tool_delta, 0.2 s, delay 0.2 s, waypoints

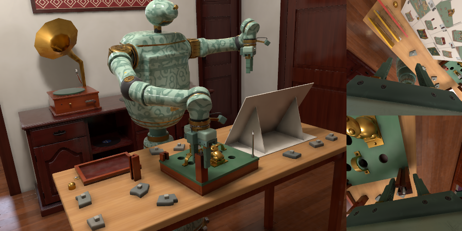R 66 434 897, 0 100 0, 60 0 -80, 46. L 379 233 1518, 0 100 0, -40 0 -91, 62. Base. Camera 555, -2 29 96, 100 6 0

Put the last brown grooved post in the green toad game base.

R499498450500501500500 L500500500500500500500 B499500500
